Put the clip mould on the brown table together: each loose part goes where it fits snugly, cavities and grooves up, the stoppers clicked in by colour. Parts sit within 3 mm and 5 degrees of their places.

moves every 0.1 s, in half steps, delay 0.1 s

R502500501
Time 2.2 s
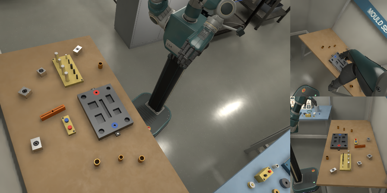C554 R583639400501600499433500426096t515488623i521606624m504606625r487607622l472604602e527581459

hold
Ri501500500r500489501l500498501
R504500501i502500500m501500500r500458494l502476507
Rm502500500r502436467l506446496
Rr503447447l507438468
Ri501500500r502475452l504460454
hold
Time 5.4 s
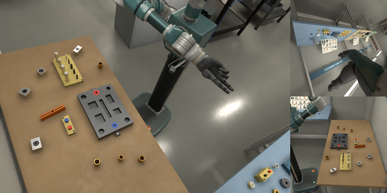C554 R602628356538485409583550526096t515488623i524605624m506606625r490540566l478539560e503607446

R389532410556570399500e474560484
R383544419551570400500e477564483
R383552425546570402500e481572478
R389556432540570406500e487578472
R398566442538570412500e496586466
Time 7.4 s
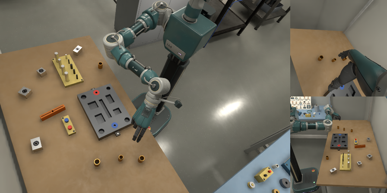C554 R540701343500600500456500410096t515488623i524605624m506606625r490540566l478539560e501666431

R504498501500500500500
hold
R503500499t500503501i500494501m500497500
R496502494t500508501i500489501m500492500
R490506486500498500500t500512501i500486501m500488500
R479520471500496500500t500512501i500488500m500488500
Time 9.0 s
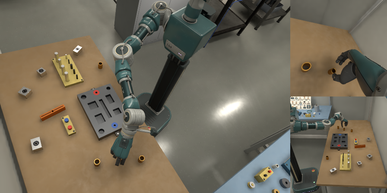C554 R522728319500600500468500405037t515520625i524572626m507572625r490540566l478539560e513673424

Rt500501500i501500500m499500500r500501500l501500500
Ri500502501m500501501r500500501
Rl500500501
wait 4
R503498503
hold
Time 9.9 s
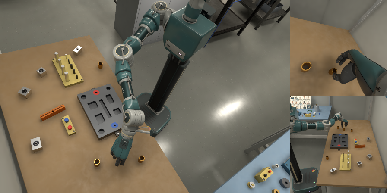C554 R523730319500600500468500405034t515522624i524572626m506571626r490540566l479539560e513674424

R503498503
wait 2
R500508506
R496518509
R497528507
R500532504t500504500i500496500m500497500
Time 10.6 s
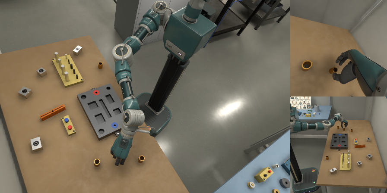C554 R522731320500600500468500405034t515522624i524572626m506571626r490540566l479539560e512675425

R503524503t500506500i500493500m500494500
R501512503t500506500
Rt500505500i500493500m500494500
Rt500505500i500493500m500494500
Rt500504500i500493500m500494500
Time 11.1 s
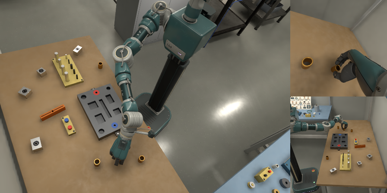C554 R522736320500600500468500405022t515528625i524565626m506565626r490540566l479539560e513677425

Rt500502500i500493500m500494500
Rt500504499i500497499m500498499
Rt501510497i499496498m500497498r500500498l500500498
Rt501515495i499495497m500496497r500500497l501500497
Ri498494497m500495497
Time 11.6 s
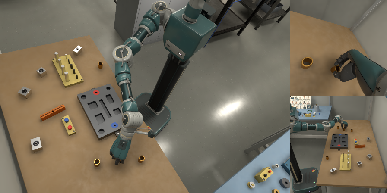C554 R522736320500600500468500405016t515529625i524560626m506561626r490540566l479539559e513677425

R504496501t501514496i498491497m500493497r500500497l501501497
R503482503r500500497
R502466507l500500498
R496448522500498500500i499492498r500500497l500500498
R491440541500496500500e446472531
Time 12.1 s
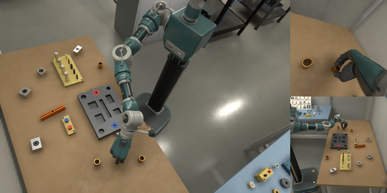C554 R522733321500600500468500405015t515531624i524560626m507561625r490540561l479540555e512676426

R484442569500496500500r500501497l500501498
R480454591500494500500
R478468603501494498500
R477478605501494498500t502514496r500501498l500501498
R478488607503494499500e437496587
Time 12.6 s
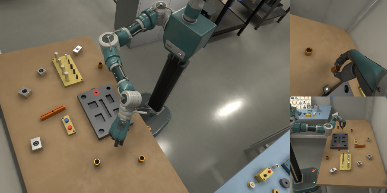C554 R517721339500600499472499404015t515531624i524560626m507561625r490541558l478541553e493672441

R478494607e444496592
R478498607502496501500r500501499e451500595
R478500607500494500500e458502599
R477500607502494501500e463498602
R477500607503494499500e468492606
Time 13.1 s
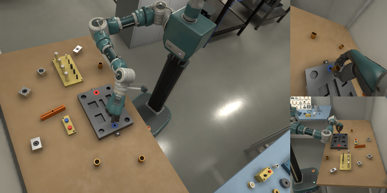C554 R511719367500600499476499403015t515531624i524560626m507561625r490542556l478541551e479672465

R478500607501494498500e476488608
R478502607500494500500
R478502607502494501500
R479504605503494499500
R479504599
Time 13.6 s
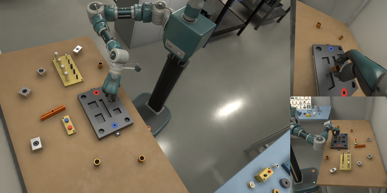C554 R504719395500600499481499402015t515531624i524560626m507561625r490542556l478541551e473669494

R481508594500496500500
R486512576500496500500
R489514558
R494518532
R499520513
